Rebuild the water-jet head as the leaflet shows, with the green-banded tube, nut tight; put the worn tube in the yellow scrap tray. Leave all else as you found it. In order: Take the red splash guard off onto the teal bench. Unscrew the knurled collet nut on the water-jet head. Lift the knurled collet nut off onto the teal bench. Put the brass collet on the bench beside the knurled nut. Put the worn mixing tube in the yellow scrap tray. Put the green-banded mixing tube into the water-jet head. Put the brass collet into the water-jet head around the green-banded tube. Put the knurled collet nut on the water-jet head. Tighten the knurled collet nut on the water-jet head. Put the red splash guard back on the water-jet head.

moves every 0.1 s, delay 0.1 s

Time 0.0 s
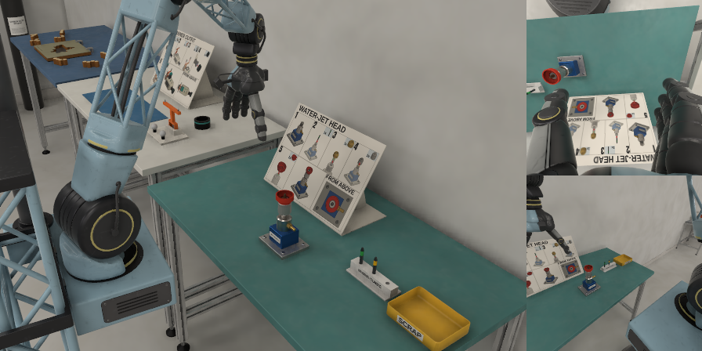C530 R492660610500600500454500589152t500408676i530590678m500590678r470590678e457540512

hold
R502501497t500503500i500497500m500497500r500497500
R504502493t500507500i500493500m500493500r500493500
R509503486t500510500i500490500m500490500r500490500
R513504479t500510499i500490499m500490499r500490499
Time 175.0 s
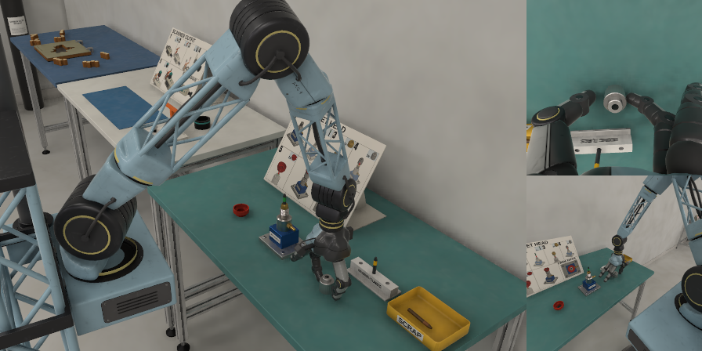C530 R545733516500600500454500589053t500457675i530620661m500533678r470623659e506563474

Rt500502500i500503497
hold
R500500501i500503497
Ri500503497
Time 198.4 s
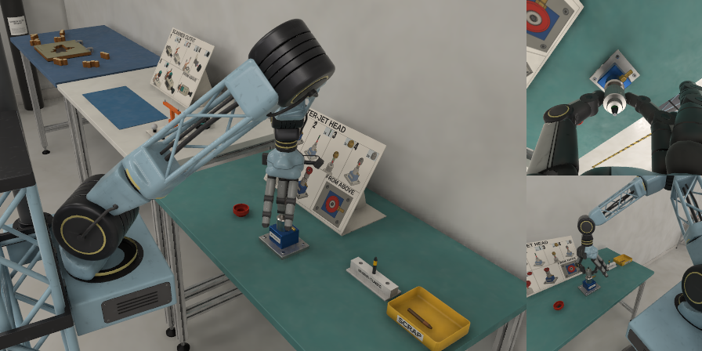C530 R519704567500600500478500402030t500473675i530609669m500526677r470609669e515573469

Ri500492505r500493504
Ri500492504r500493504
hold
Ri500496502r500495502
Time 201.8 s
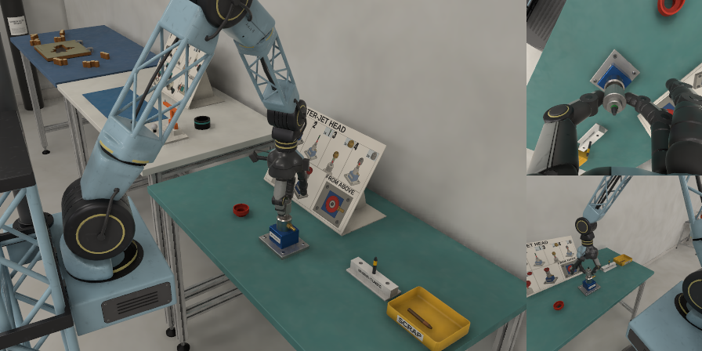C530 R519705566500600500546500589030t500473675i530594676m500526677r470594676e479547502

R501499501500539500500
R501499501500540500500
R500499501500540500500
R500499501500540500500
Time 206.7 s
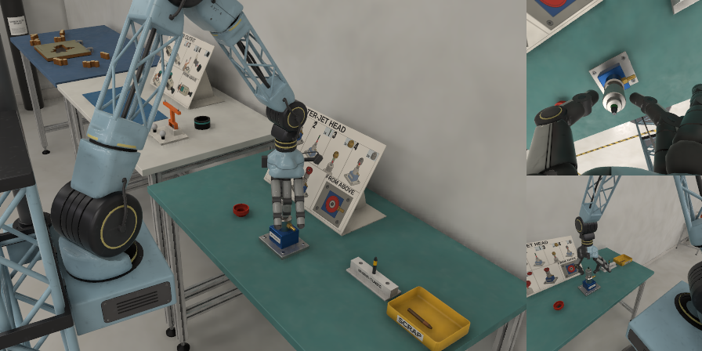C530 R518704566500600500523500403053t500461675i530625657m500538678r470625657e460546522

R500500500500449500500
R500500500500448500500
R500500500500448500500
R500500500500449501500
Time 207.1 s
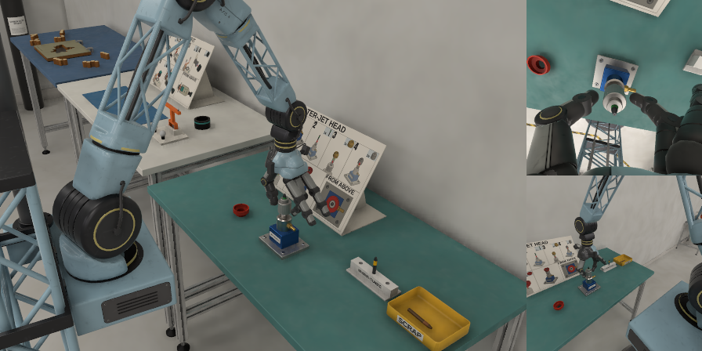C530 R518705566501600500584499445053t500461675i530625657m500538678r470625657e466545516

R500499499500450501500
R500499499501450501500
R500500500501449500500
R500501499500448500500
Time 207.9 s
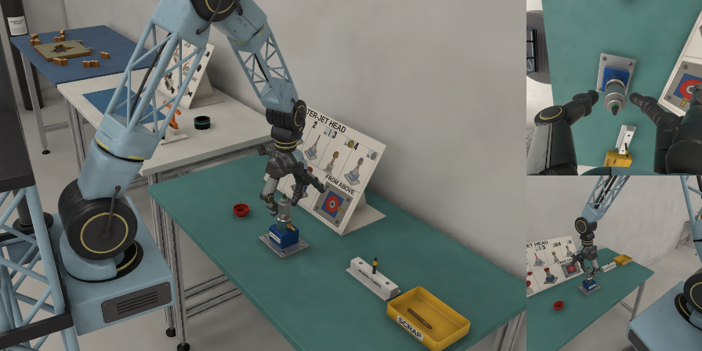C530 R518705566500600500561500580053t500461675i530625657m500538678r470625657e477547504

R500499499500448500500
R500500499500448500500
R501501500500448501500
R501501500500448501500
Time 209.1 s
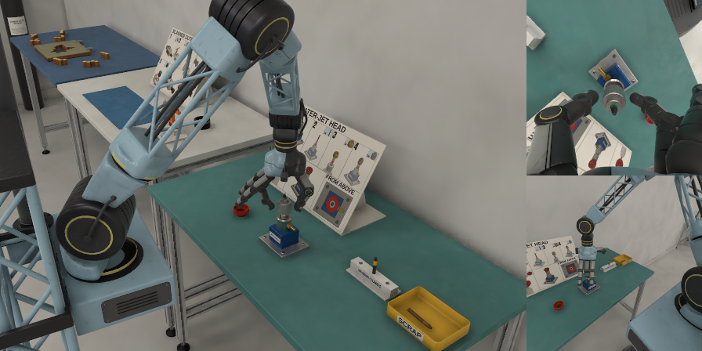C530 R518704566500600500400500503053t500461675i530625657m500538678r470625657e498557483

R500501500500451500500
R500500500500451500500
R500500500500451500500e523521482
R500500500500453500500
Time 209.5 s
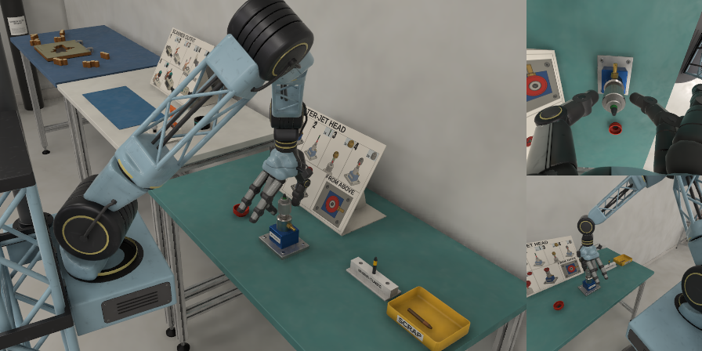C530 R518704566500600500429500429053t500461675i530625657m500538678r470625657e509566474

R500501500500456500500
R499500500500465500500
R499500500500476500500
R500500500500486500500
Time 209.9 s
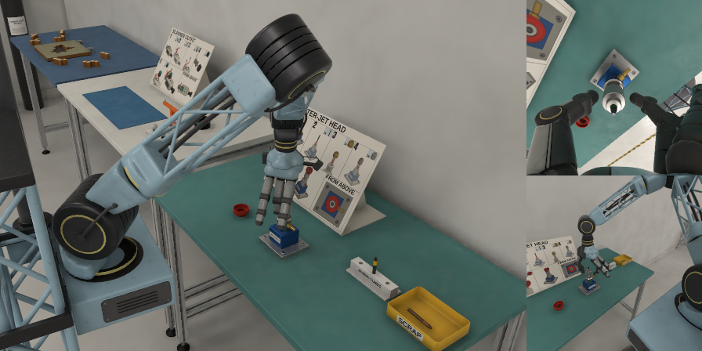C530 R518704566500600500474500403053t500461675i530625657m500538678r470625657e515572469

R500500500
hold
hold
hold
hold
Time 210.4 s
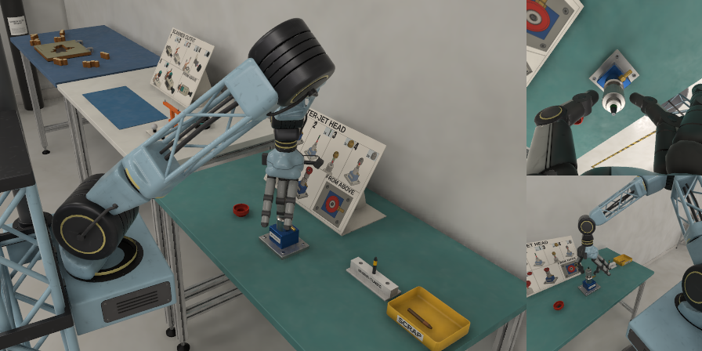C530 R518704566500600500478500402053t500461675i530625657m500538678r470625657e515573469

hold
R500501500
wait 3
Rt500501500m500498500
Rt500504500m500495500
hold
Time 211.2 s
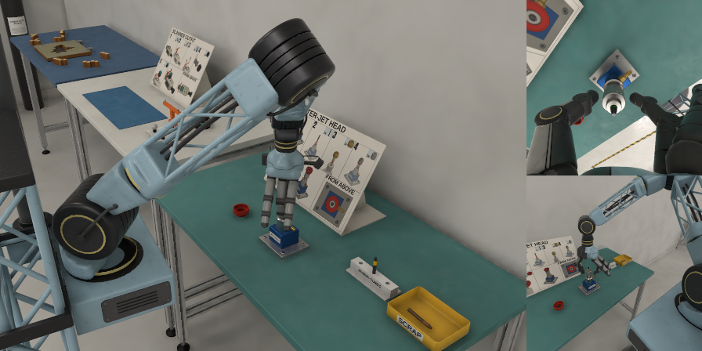C530 R518705566500600500478500402053t500461675i530625657m500537678r470625657e515573469

Rt500504500m500495500
Rt500504500m500496500
Rt500504500m500496500
Rt500504500m500496500
Rt500504500m500496500
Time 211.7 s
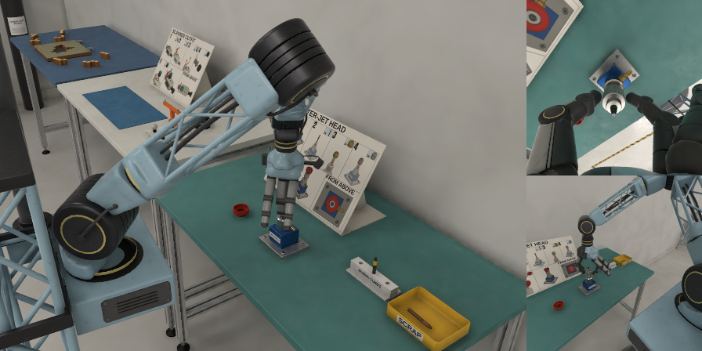C530 R518705566500600500478500402037t500468675i530625657m500528678r470625657e515573469

Rt500504500m500496500
Rt500504500m500496500
Rt500504499i500499501m500492498r500499501
Rt500514495i500494505m500477491r500494505
Rt500524491i500493506m500463483r500493506
Rt500526490i500492506m500461481r500492506
Rt500526490i500492506m500461481r500492506
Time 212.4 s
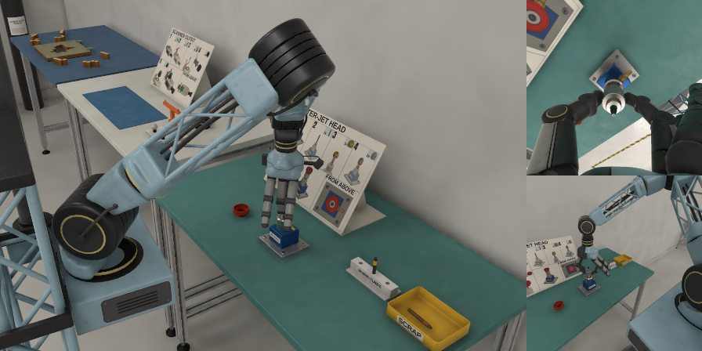C530 R518705566500600500478500402030t500471675i530620661m500525677r470620661e515573469

R500499500500502500500t500526490i500492506r500492506
R500499500500507500500i500492505r500492505
R500500500500514500500i500492505r500492505
R500500500500525500500i500492505r500492505e492491506
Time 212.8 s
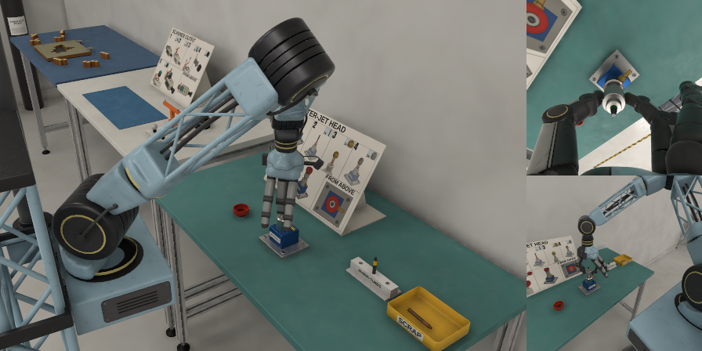C530 R518705566500600500472500404030t500472675i530609669m500525677r470609669e514572470

R500500500500533500500i500492505r500492505
R500500500500537500500i500492504r500492504
R500500501500539500500i500493504
R500500500500540500500i500494503r500496502
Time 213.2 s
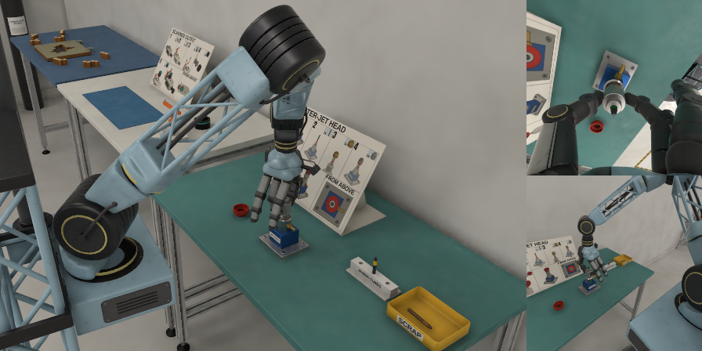C530 R518705566500600500431500428030t500472675i530599674m500525677r470599675e509566475

R500500500500540500500r500496501
R500500500500540500500
R500499500500540500500e485487513
R500499500500540500500
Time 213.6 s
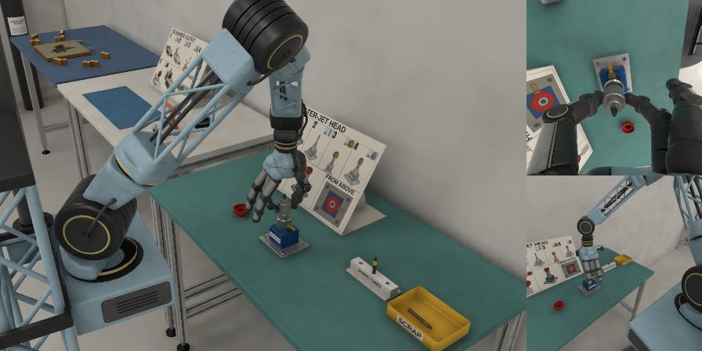C530 R518705566500600500404500471030t500472675i530595676m500525677r470594676e503561479

R500500500500540500500
R500500500499539500500
R500500500499539500500
R500500499500540500500
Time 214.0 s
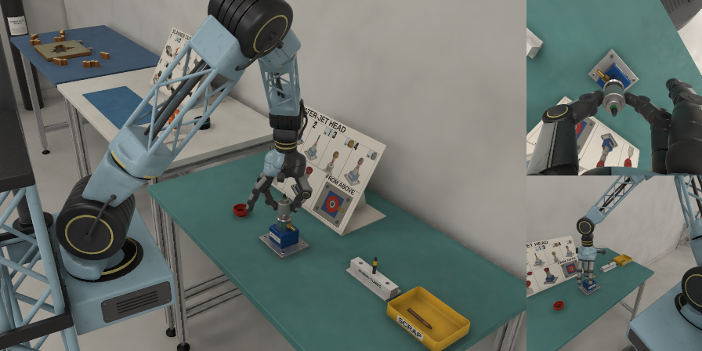C530 R518705567500600500406500535030t500472675i530595676m500525677r470594676e495555487

R500500499500540500500
R500500499500540500500
R500500499500540500500
R500500499500540500500
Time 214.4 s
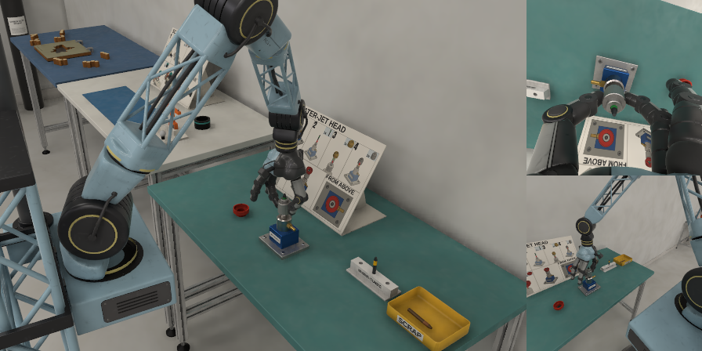C530 R519705567499600500442500581030t500472675i530595676m500525677r470594676e489551493

R500500499499539500500e487495512
R499500499499539500500
R499500499500540500500
R499500499500540500500
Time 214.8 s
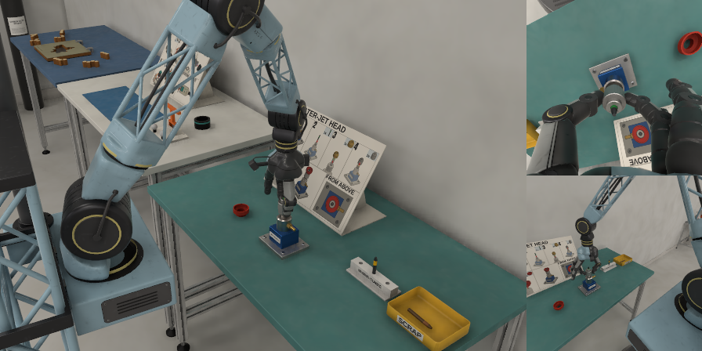C530 R519705567499600500496500600030t500472675i530595676m500525677r470594676e483549498

R499500499499540500500
R499500499499540500500
R499500499500540500500
R500500499500539500500
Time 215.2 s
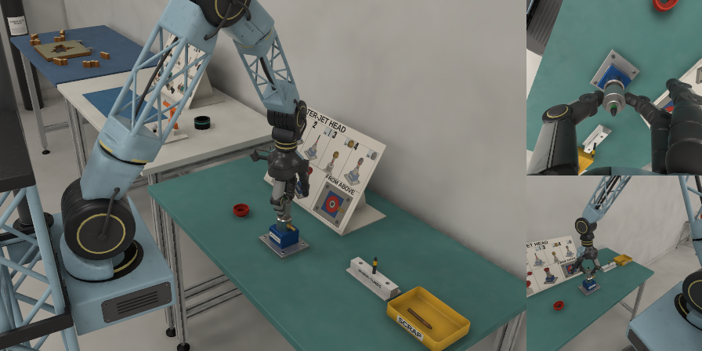C530 R519705566500600500552500585030t500472675i530595676m500525677r470594676e478547504

R500500499499539500500
R499500499499540500500
R499500499500540500500e491498509
R499500499500540500500
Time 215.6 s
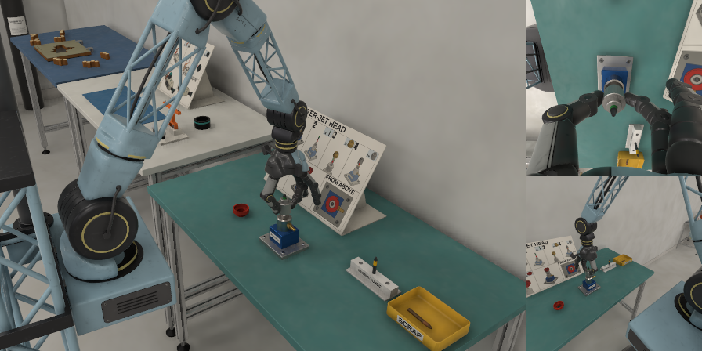C530 R519705566500600500590500543030t500472675i530595676m500525677r470594676e473546508

R499500499500540500500
R499500500499540500500
R499500499500539500500
R499500499500539500500
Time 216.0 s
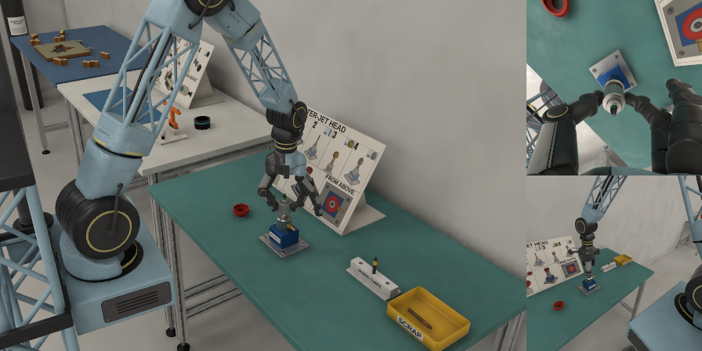C530 R519705566500600500600500493030t500472675i530595676m500525677r470594676e470546512

R499500499500540500500
R499500500499540500500
R499499500500539500500
R500500500500539500500
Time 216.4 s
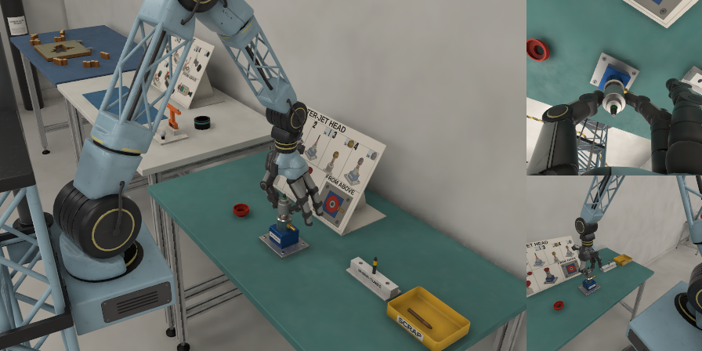C530 R519705566500600500575500433030t500472675i530595676m500525677r470594676e464546518

R500500500500540500500
R499500500500540500500
R499501500500539500500
R499501500500536500500e493501508
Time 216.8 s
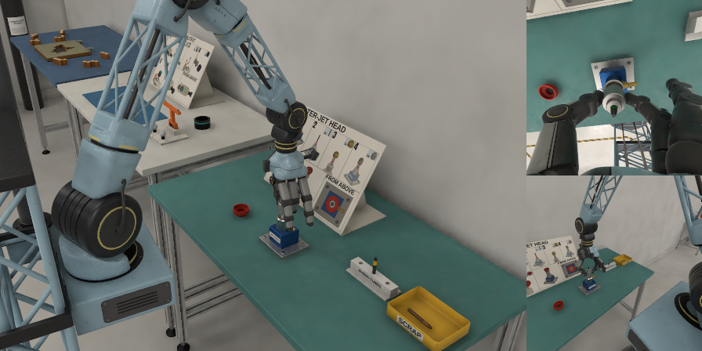C530 R518705566500600500526500403030t500472675i530595676m500525677r470594676e460546523

R499500500500531500500
R499500500500523500500
R500501500500515500500
R500500500500507500500
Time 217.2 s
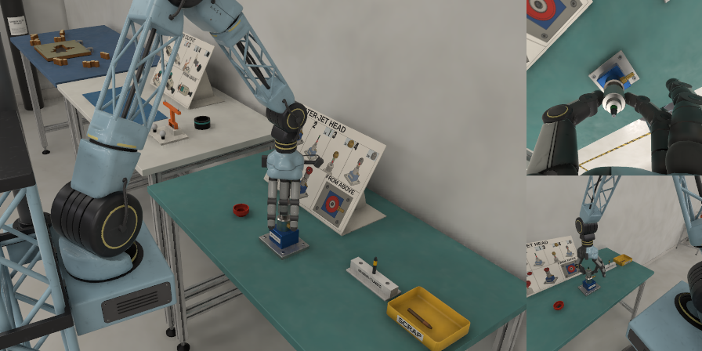C530 R518705566500600500485500401030t500472675i530595676m500525677r470594676e458546525

hold
hold
Rt500518494m500471489
Rt500505499m500491498
Rt500499500m500500501
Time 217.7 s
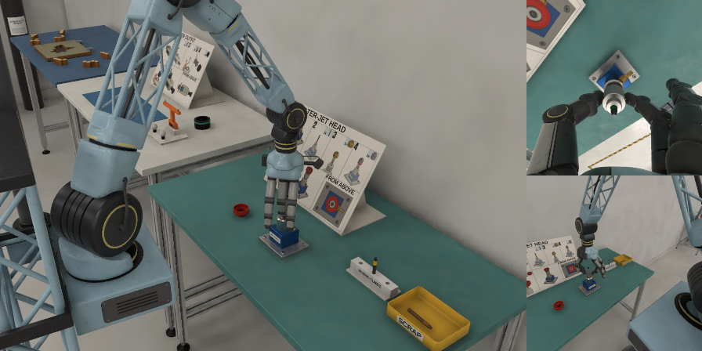C530 R518705566500600500482500402032t500471675i530595676m500526678r470594676e457546525

Rm500500499
Rt500500499m500500499
Rt500500499m500500499
Rt500497500i500504498m500503500r500504498
Rt500492500i500513493m500508500r500513494
Rt500489501i500517491m500511501r500520489
Rt500493501i500516490m500507501r500521487
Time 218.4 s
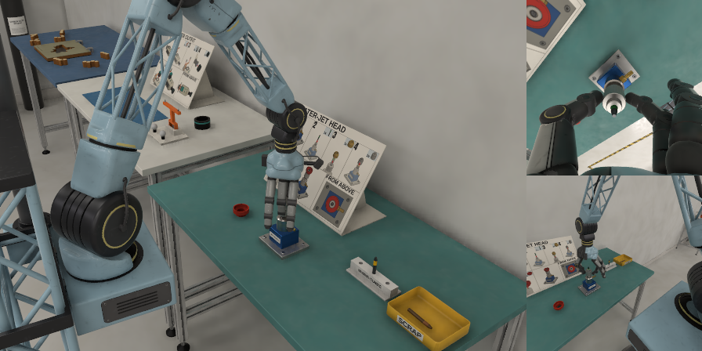C530 R518705566500600500482500402044t500465675i530603672m500533678r470603672e458546525

Ri500514490m500503500r500516489
Ri500511491r500510492
Ri500509493r500505495
Rr500503497
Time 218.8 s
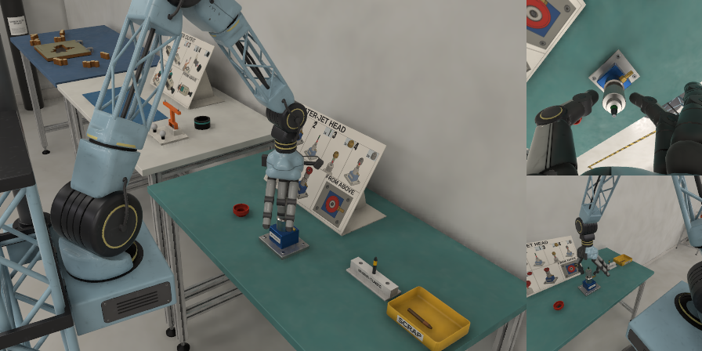C530 R518705566500600500482500402054t500460676i530620661m500537678r470622659e458546525

Ri500503498
R500499499
Rr500501500
Ri500502498
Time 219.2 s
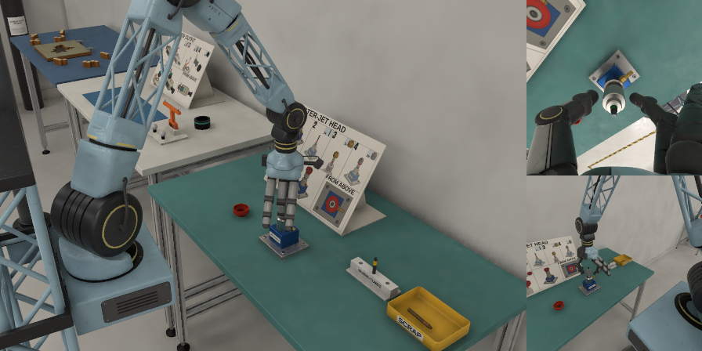C530 R518705566500600500482500402054t500460676i530623659m500537678r470625656e457546525

hold
hold
R500500500500492500500
R500500500500481500500
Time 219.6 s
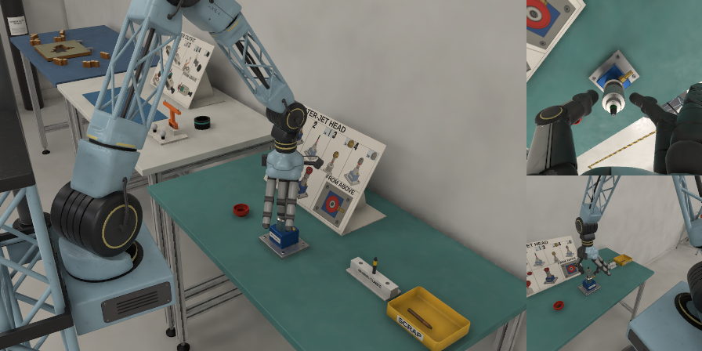C530 R518705566500600500486500401054t500460676i530623659m500537678r470625657e458546525

R500500499500468500500
R499500499500459500500
R500500500500452500500
R500500500500449501500
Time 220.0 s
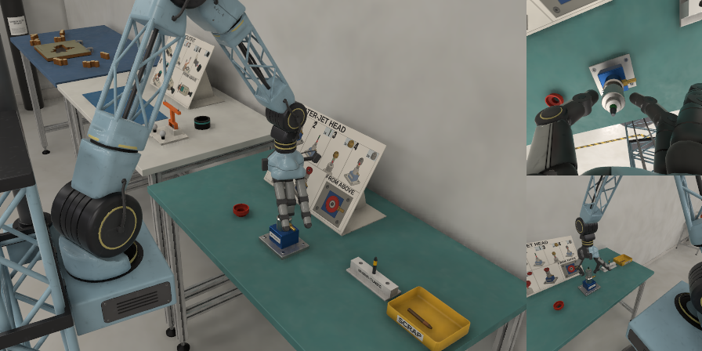C530 R518705566501600500541500409054t500460676i530623659m500537678r470625657e462546520

R500500500500448501500
R500500500500448500500
R500499500500448500500
R500499500500448500500
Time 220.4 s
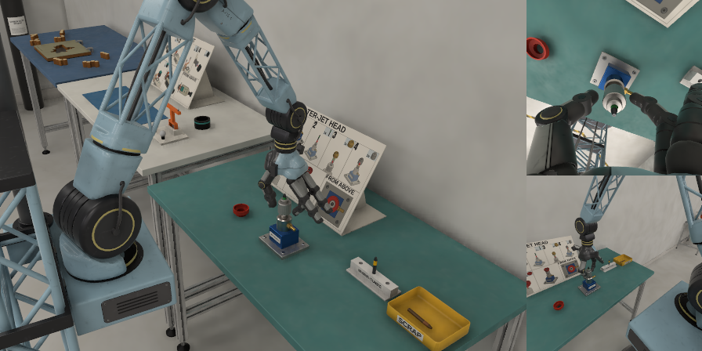C530 R518705566500600500593500462054t500460676i530623659m500537678r470625657e467546515

R501500500501448501500
R500501500500449501500e518502482
R501500499500449500500
R501500499500448500500
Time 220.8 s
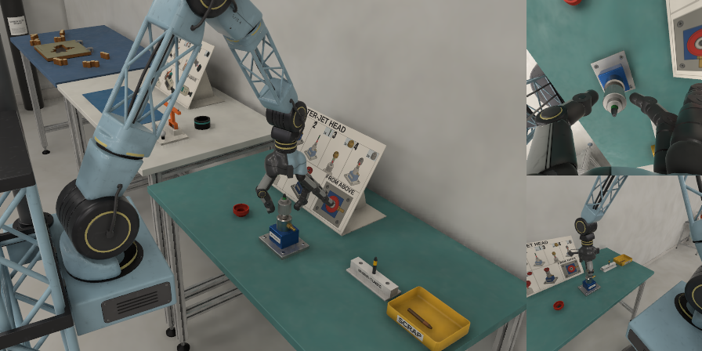C530 R519705566500600500593500536054t500460676i530623659m500537678r470625657e474546508

R500500500500448501500
R500500501500448501500
R500499500501448500500
R499499499501448500500
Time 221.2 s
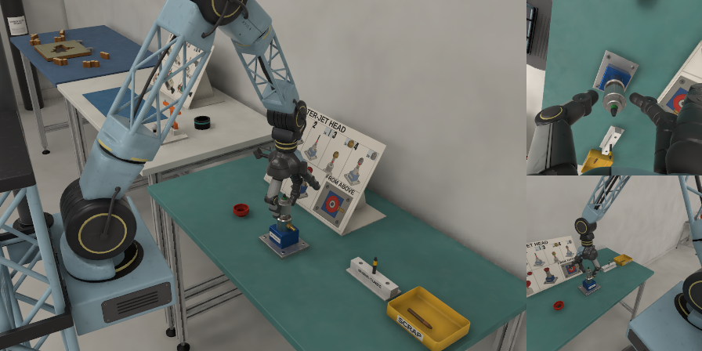C530 R519705566500600500542500591054t500460676i530623659m500537678r470625657e480548502

R500500499500449500500
R501501501500449500500
R500500501500448500500
R500500500500448500500e521509481
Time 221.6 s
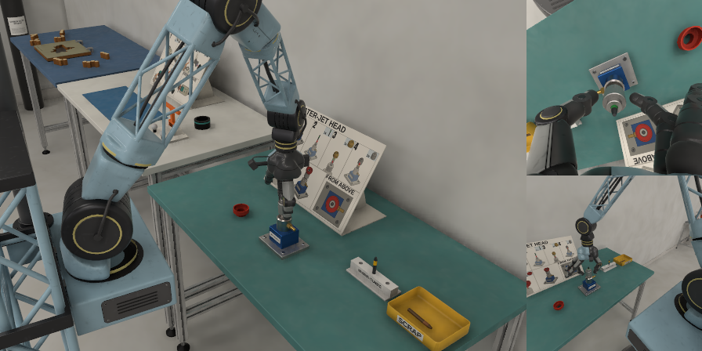C530 R519705567500600500468500595054t500460676i530623659m500537678r470625657e486550495

R500500499500448500500
R501500499500448500500
R499500499500448500500
R499501500500449500500
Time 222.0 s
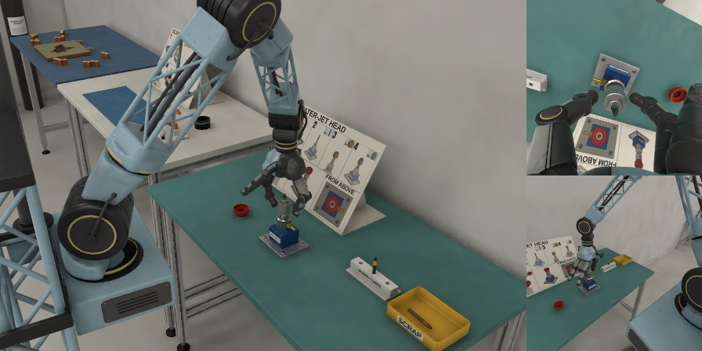C530 R519705566500600500416500554054t500460676i530623659m500537678r470625657e493553489

R500501500500450500500
R501501500500450500500
R500500500500450500500
R500500500500451500500e523520480
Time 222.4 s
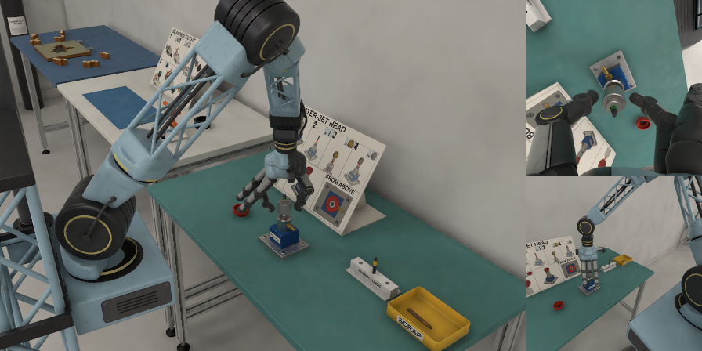C530 R518705566500600500403500474054t500460676i530623659m500537678r470625657e503560480

R500500500500452500500
R501500500500453500500
R500500500500454500500
R499501500500457500500
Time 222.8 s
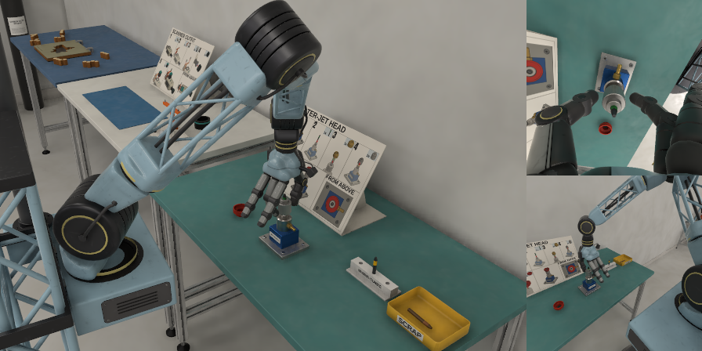C530 R518705566500600500443500418054t500460676i530623659m500537678r470625657e511569472

R499501500500465500500
R499500501500475500500
R500499501500486500500
hold
